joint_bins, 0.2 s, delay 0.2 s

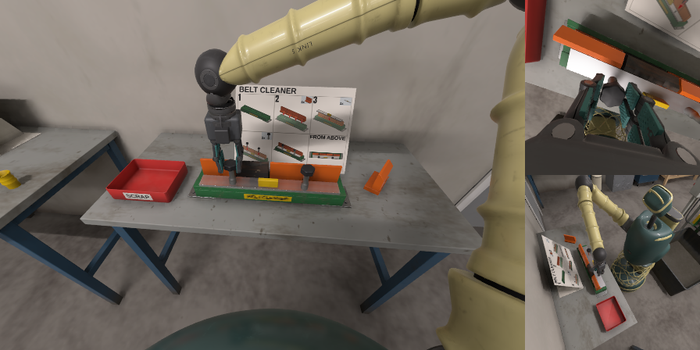R joints 138 22 60 115 129 68 78, 576 39 945, 1 0 -100, -9 -100 0, 38. Torso joints 430. Camera 134 -9 1286, 74 -7 -67, -10 -99 0

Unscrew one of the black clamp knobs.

117 132 140 128 120 137 63 0 128
